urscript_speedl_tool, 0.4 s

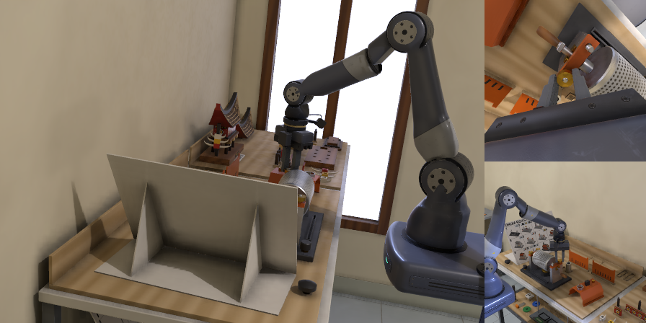R 181 472 1555, 0 100 0, 64 0 -77, 27. Base. Camera 634, 3 28 96, 100 -9 0

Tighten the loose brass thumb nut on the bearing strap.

speedl(in_tool([0.001, 0.000, 0.002, 0.00, -0.02, 0.28]), a=5)
rq_move(217)
set_base([0.000, 0.000, 0.000])
